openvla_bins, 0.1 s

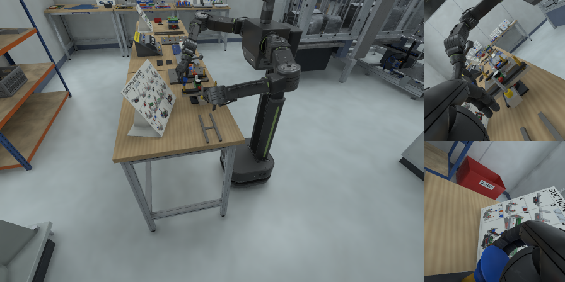R -168 -360 1191, -6 77 64, -45 55 -71, 30, tips 13 18 104, 19 60 105, 5 61 105, -8 36 47, -18 35 43. L 0 -184 980, -10 47 88, 22 87 -44, 52, tips 13 -7 105, 20 -71 106, 6 -72 105, -9 -34 55, -18 -33 50. Base. Camera 1595, 2 -74 -67

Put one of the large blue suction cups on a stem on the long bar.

129 129 128 128 128 128 45 128 128 128 128 128 128 128 128 128 128 128 128 128 128 128 128 128 128 128 128 128 165 128 128 128 128 128 128 128 128 128 128 128 128 128 128 128 128 128 128
